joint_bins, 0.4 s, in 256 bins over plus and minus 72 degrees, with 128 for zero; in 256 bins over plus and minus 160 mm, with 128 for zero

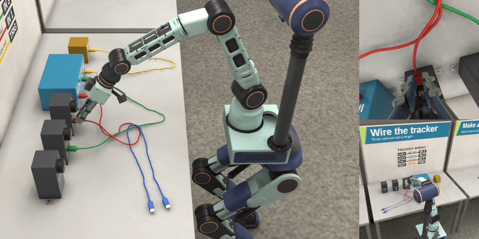R joints -17 19 -8 99 -7 29 16, 648 92 924, 55 0 -84, 0 100 0, 15. Torso joints 190. Base. Camera 365 1360 1988, -4 -76 -65, -100 4 2

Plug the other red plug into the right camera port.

128 127 128 130 128 128 128 67 128 128 128 128
